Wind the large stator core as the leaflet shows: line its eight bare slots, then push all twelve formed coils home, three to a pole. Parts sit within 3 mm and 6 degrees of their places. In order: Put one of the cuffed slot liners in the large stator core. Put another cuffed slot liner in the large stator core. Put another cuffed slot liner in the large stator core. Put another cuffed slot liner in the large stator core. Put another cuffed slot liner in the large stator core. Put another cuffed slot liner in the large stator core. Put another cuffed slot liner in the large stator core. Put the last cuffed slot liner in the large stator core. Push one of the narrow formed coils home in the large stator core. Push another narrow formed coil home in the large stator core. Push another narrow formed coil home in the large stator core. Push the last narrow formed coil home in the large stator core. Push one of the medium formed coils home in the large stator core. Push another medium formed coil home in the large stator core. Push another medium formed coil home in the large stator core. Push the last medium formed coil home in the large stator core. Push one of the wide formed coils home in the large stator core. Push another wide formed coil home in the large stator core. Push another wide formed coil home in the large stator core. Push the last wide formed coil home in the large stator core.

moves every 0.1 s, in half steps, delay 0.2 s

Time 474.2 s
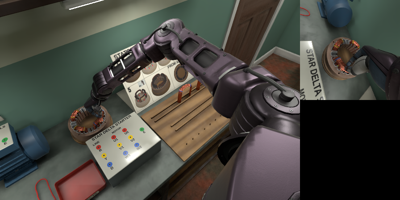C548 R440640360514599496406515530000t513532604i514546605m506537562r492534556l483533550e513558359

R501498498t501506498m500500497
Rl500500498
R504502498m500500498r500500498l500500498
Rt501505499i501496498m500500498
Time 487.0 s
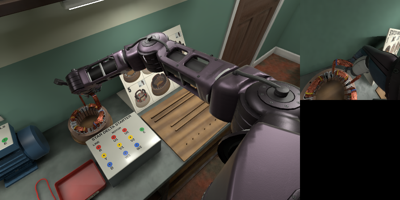C548 R430627378469595507526501597000t513528605i513546606m505537558r492535551l482534546e501564352

hold
R501498498
hold
hold
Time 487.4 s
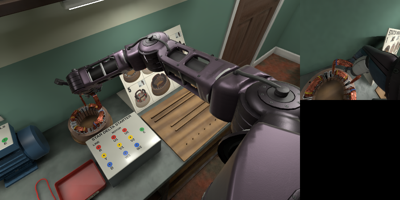C548 R430627378469595507526501597000t513528605i513546606m505537558r492535551l482534546e501564353

hold
hold
hold
hold
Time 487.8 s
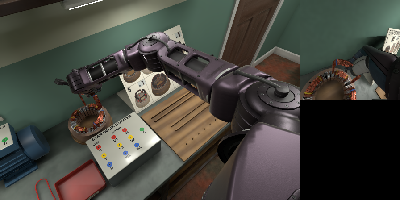C548 R430627378469595507526501597000t513528605i513546606m505537558r492535551l482534546e501564353

hold
hold
hold
R500500496500500504500
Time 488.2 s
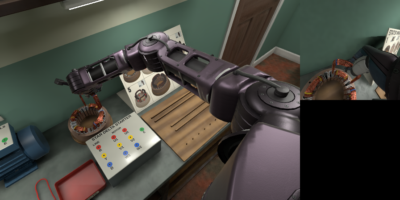C548 R430627378469595507526501597000t513528605i513546606m505537558r492535551l482534546e501564353

R500504496500498507500
R502504497500496507500
R501506498500498507500
R501510498
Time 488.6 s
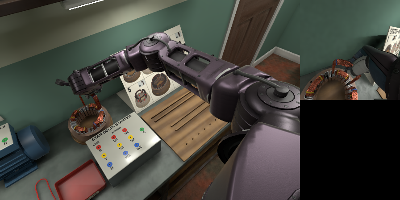C548 R430628377466594507525502597000t513528605i513546606m505537558r492535551l482534546e502564353

R501514498
R501514498
R502512497
R502506497
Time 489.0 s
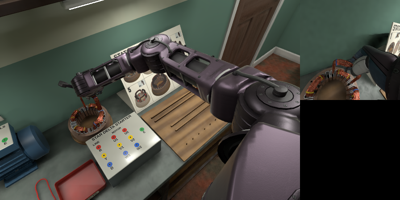C548 R430630378464593506524503597000t513528605i513546606m505537558r492535551l482534546e503566353

hold
hold
hold
hold
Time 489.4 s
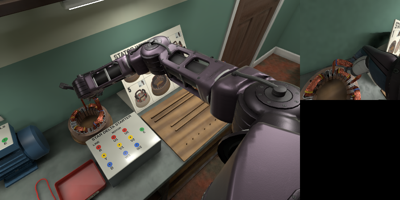C548 R430632377464593506524503597000t513528605i513546606m505537558r492535551l482534546e503567353

hold
hold
hold
hold
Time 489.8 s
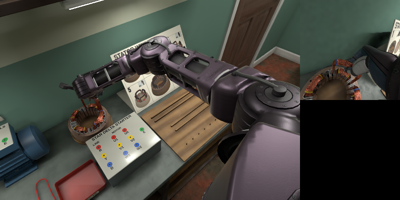C548 R430632377464593506524503597000t513528605i513546606m505537558r492535551l482534546e503567353

hold
R501498498500498500500
R498500499
hold
hold
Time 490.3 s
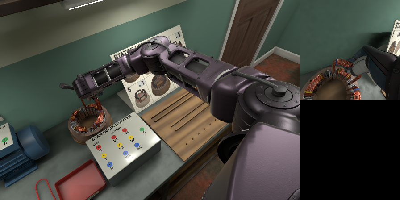C548 R430632378464593506524503597000t513528605i513546606m505537558r492535551l482534546e503567353

hold
R502500497
hold
R501500498
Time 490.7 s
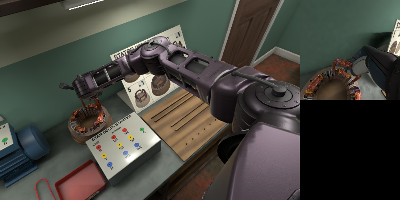C548 R430633378464593506524503597000t513528605i513546606m505537558r492535551l482534546e503567353

R499500497
R500502496
R502504497
R502504497
